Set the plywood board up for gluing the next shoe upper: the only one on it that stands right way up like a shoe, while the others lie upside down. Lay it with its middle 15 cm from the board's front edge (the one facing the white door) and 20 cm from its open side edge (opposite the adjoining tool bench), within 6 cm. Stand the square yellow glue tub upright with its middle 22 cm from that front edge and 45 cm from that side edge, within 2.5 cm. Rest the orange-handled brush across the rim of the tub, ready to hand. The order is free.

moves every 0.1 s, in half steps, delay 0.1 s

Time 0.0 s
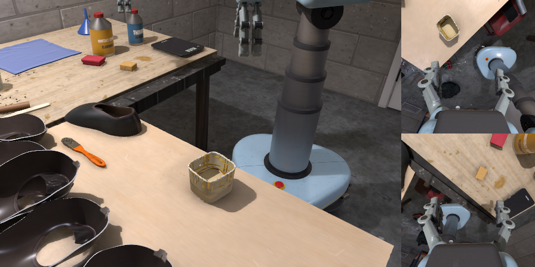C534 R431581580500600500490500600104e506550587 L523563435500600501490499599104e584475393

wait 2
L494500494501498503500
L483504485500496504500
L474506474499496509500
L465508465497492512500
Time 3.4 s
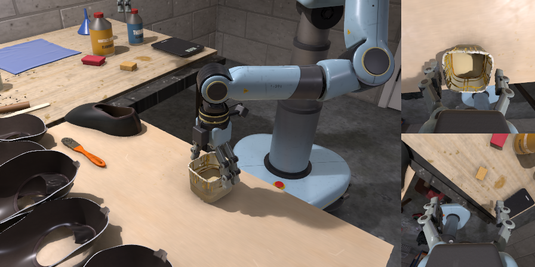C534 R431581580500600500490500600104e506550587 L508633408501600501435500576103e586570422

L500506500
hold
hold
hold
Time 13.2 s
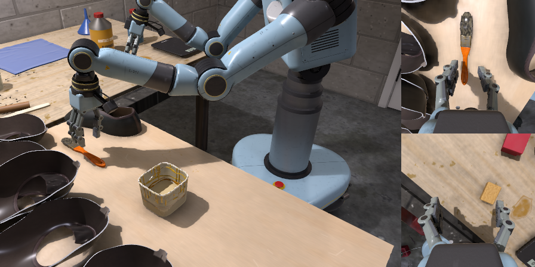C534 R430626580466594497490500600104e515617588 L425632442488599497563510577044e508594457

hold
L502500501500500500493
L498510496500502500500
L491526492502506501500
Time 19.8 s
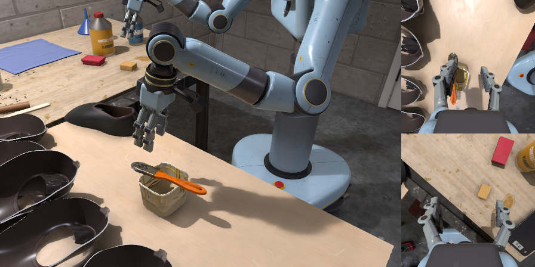C534 R430604580466594497490500600104e517591588 L470611419482598507546502589062e553587424

L446496591505500503514
L446496591503500502500
L447498590502500501514
L446500589
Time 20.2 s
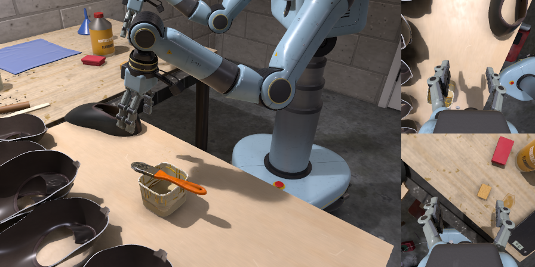C534 R430604580466594497491500600104e517591588 L458611439481598510546500589081e540591443

L446500589501500498514
L447504590499500497500
L448508588497498498513
L448512588495498497500
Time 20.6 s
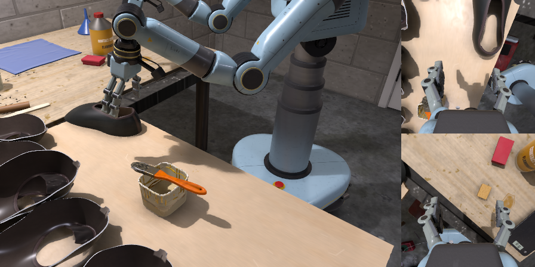C534 R430604580466594497491500600104e517591588 L446612458483598509546500589101e528589462

L448516585493500496500
L450520582493500496500
L454522575493500496500
L465520561495500497500
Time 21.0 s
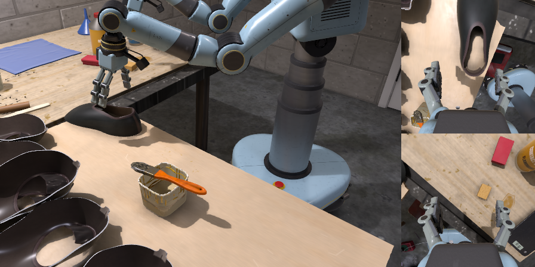C534 R430604580466594497491500600104e517591588 L435617476488599504546502589104e519581478

L474516545494500499500
L486510522
L494502506
hold
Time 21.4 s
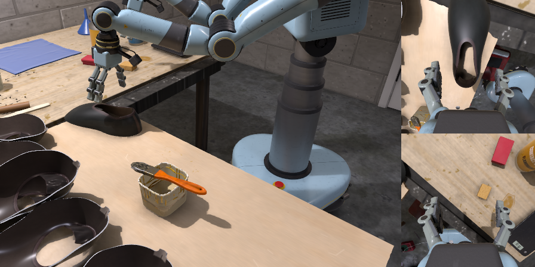C534 R430604580466594497490500600104e517591588 L432619483489599501546504589104e517577482

hold
hold
hold
L499518494503500499500
L495536492506500499500
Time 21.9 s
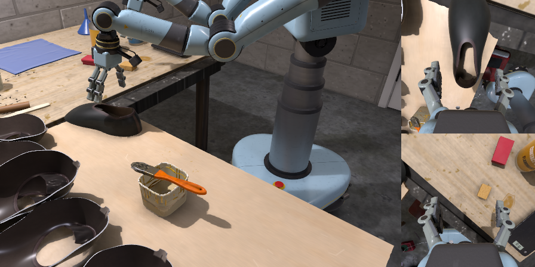C534 R430604580466594497490500600104e517591588 L432619482489599502546504589104e517577481

L495550492506500499500
L494554499504500500500
L494552501
L496544502
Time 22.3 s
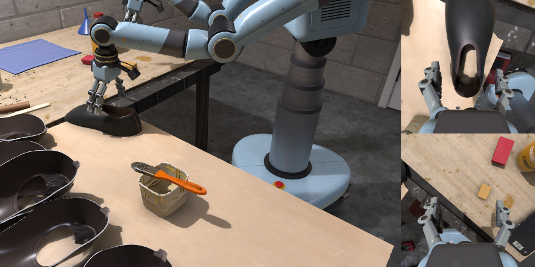C534 R430604580466594497490500600104e517591588 L430631481490599505546500589104e516576479

L496534502
L497524501501500503460
L499514502502500501460
L502506501500500500460
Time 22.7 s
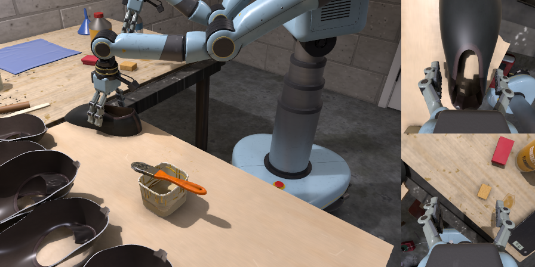C534 R430604580466594497490500600104e517591588 L430638482489599506546500589098e515575478

L500500500499500502460
L500500500500500500490
L500500500500500500490
L501500498500500500490
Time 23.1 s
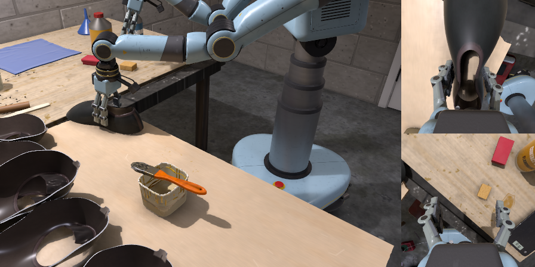C534 R430603580466594497490500600104e517591588 L429638482490599506545499589069e515575478

L503500499500500500490
L500500500500500500490
L500502500500500500490
L500500500500500500490
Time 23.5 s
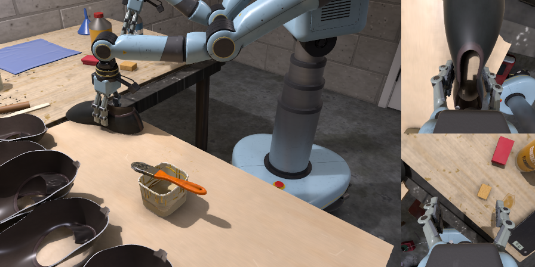C534 R430604580466594497490500600104e517591588 L430638482489599506545499589057e515575478

L501500498498500499490
L501500498498500499490
L502500501500500500490
L502502501500500500490
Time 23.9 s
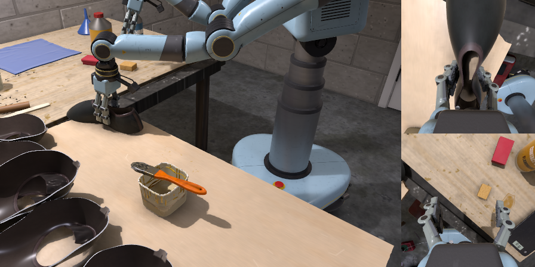C534 R430604580466594497490500600104e517591588 L429638482490599506545500589039e515575478

L500500500
R500490500 L500490500
R500474500e500478500 L500474500499500502500e502480501
R500456500e503458499 L500458500e503454499
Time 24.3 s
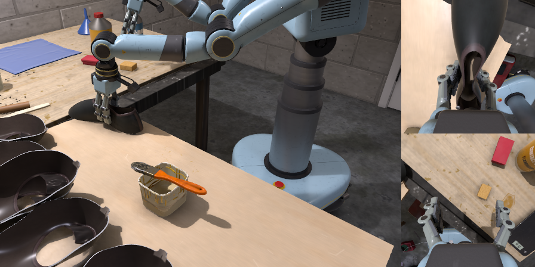C534 R429602580466594497490500600104e517589588 L430637482490599506545500589031e515574479

R502444501e503448499 L499444502e498440499
R503448499500500500500e503452499 L500448500e499444497
R500456500e503456499 L500456500e499448497
R500462500e504458500 L501460498e499448497
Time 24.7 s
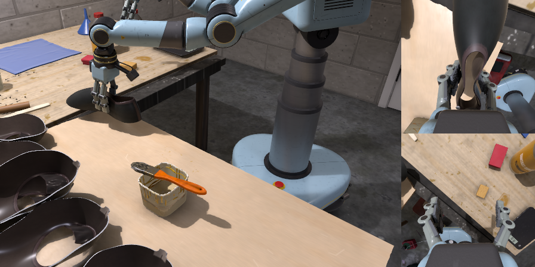C534 R429591580465594497491500600104e517578588 L429626482489599505545500589031e515561478

R500464500e506458501 L502462501e499446497
R501462498e504456500 L500460500e499444497
R503462499e504456500 L500460500e499444497
R502464501e506458501 L503464499e497442498
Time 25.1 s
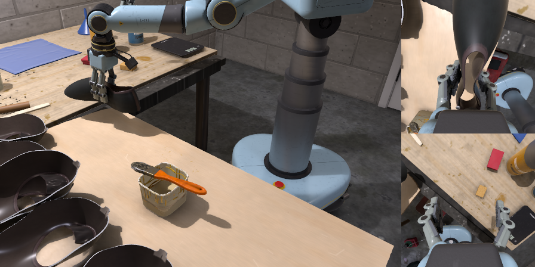C534 R429583580465594497491500600104e518568588 L429618482489599505545500589031e515549478

R502474501e509460501 L502474501e495434497
Re507476500 L502488501e493452496
Le497484498
hold
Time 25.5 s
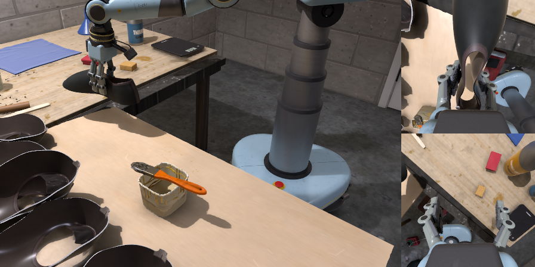C534 R430579580466594497491500600104e519563588 L430613482489599505545500589031e514539478

hold
hold
L522500483
L546502463
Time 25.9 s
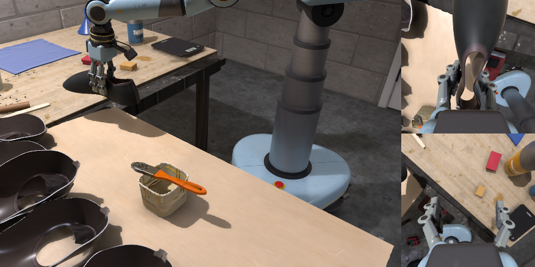C534 R429579580465594497491500600104e519563588 L430613481489599505545500589031e516544477

L567506448
L576504441501502498500
L584506436501504498500
L586506433501508498500
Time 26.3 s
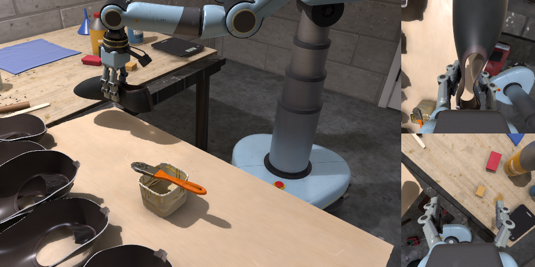C534 R429579580466594497490500600104e519563588 L444614470489599506546500589031e532564472

L586508433501512498500
L584508432499514497500
L584508432499514497500
L584506432501514498500
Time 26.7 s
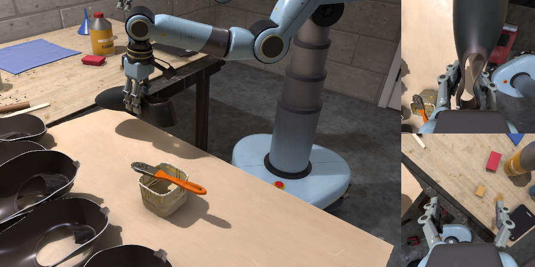C534 R429579580465594497490500600104e519563588 L462616455489599507554500584031e549574461

L586506433501516498500
L584506432501516498500
L582506431500516500500
L582506431500518500500
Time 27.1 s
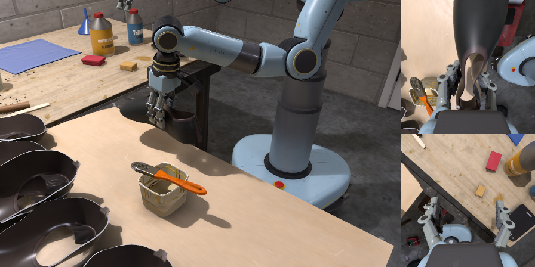C534 R429579580465594497490500600104e519563588 L480617441490599508563500578031e566577444

L582506428499518497500
L578506426501518498500
L576506427501516498500
L575506424501516498500
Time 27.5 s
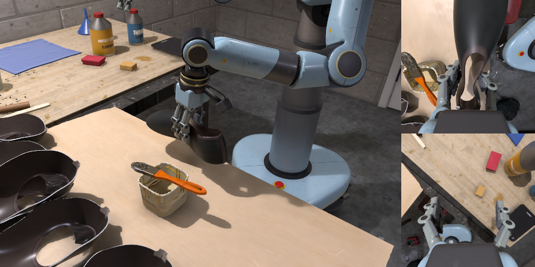C534 R429579580465594497490500600104e519563588 L498619425491599509573500568031e584570425

L572504422500518500500
L570504421500516500500
L568504420501516498500
L567504417501514498500
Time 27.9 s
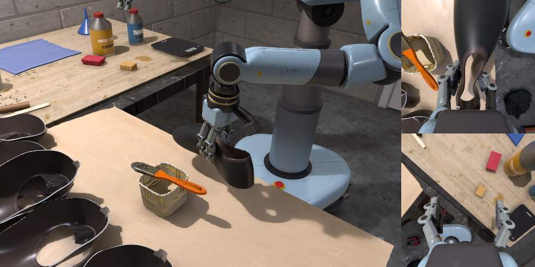C534 R430579580465594497490500600104e519563588 L513620408493599510581500559031e598553407

L566506416500514500500
L564510415500514500500
L560516417501510498500
L558522421501508498500
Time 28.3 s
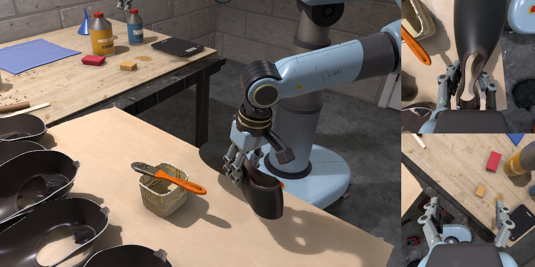C534 R430579580465594497490500600104e519563588 L527622389494599511586500551031e603535397

L552532431
L545538443498502499500
L532544456
L521546470
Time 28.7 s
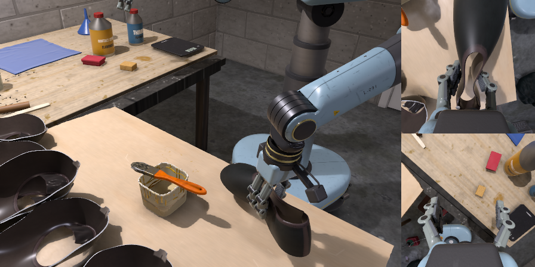C534 R430579580465594497490500600104e519563588 L537630375494599512588500548031e604537398

L514540485
L509530494498500499540
L503518499500500500540
L500508500499500502540
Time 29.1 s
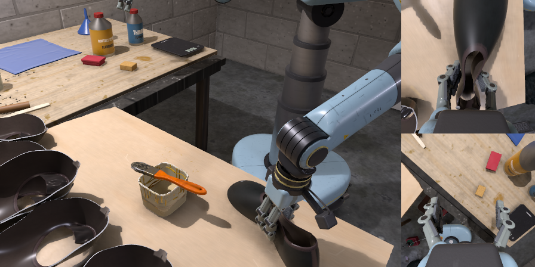C534 R430579580465594497491500600104e519563588 L540638371494599512588499548037e603544401

L500502500497500501540
L500500500498500499540
L499498502500500500535
hold
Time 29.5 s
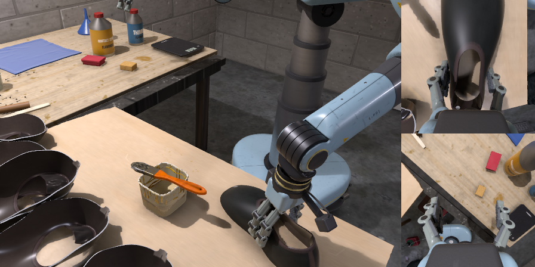C534 R430579580465594497491500600104e519563588 L539638371494599511588500548090e603544402

hold
L500500500
hold
hold
L499480502
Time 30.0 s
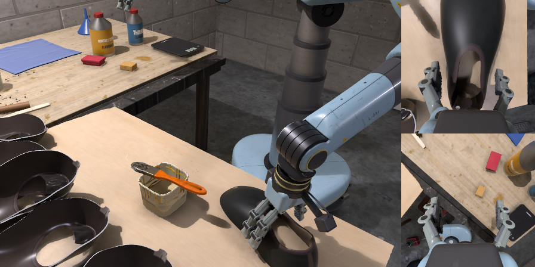C534 R430579580465594497491500600104e519563588 L539638371494599511588500548104e603544402

L498458503
L498440503
L495430504
L478424501499500502500
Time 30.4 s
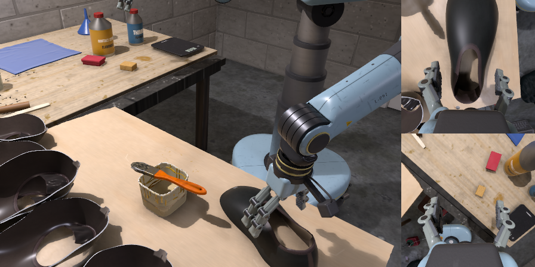C534 R430579580465594497491500600104e519563588 L539626372494599510588500548104e605529395

L459424494497500501500
L441432485497500501500
L431440479496500502500
L432448477493500503500
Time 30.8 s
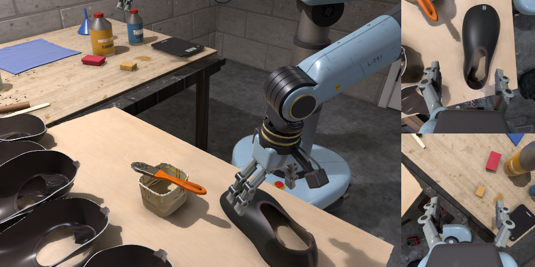C534 R430579580465594497491500600104e519563588 L527611369493599508588503548104e599523392

L435454479
L445464483497500501500
L458474488497500501500
L478486494
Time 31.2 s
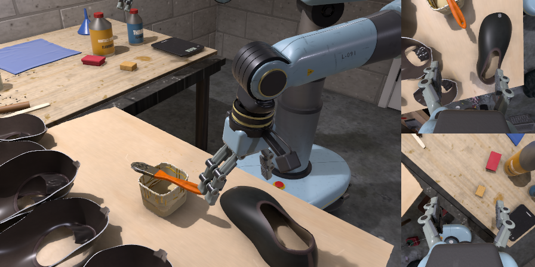C534 R429579580465594497491500600104e519563588 L515603366492600505588504548104e592534395

L492494498
hold
hold
hold
